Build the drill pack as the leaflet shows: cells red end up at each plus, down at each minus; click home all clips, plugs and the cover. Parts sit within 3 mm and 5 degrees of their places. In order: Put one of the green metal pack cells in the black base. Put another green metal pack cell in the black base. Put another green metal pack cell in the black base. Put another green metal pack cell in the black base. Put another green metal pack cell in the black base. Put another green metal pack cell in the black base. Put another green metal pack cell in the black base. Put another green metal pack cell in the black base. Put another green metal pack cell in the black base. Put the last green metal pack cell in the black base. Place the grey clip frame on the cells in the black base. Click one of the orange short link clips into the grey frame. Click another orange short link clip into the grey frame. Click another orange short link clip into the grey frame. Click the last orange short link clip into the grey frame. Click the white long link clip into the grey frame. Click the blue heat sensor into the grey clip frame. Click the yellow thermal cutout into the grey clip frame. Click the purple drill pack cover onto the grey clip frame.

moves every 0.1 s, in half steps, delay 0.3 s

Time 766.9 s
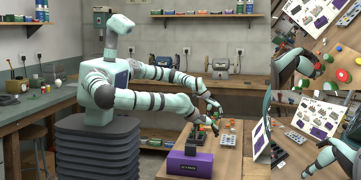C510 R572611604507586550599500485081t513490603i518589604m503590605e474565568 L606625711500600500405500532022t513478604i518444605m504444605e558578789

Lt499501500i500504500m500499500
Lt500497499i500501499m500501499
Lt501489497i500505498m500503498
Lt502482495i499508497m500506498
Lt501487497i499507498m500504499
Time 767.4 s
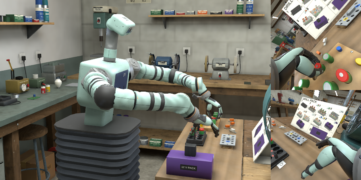C510 R572611604507586550599500485081t513490603i518589604m503590605e474565568 L606624711500600500405500532018t513478605i518448605m504446605e558578789

Lm500505499
L499492502
L499482502
L497476501i500507498
L497474501
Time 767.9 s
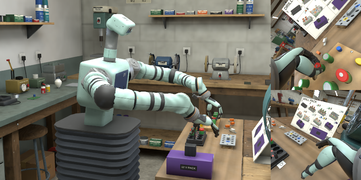C510 R572611604507586550599500485081t513490603i518589604m503590605e474565568 L606624711500600500405500532015t513475604i517448605m503446605e558578789

L496462499
L495442496
L490438484
L482450465
L472466444
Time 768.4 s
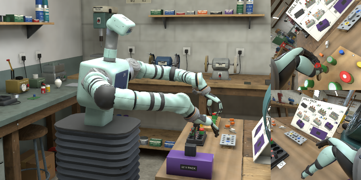C510 R572611604507586550599500485081t513490603i518589604m503590605e474565568 L606617711500600500405500532015t513475604i518448605m503446605e558575789

L465484427
L461492420m500506497
L461494420t501486495i500509497
L459494419t501484495i500510497m501507497
L457494421t501483494i499510496
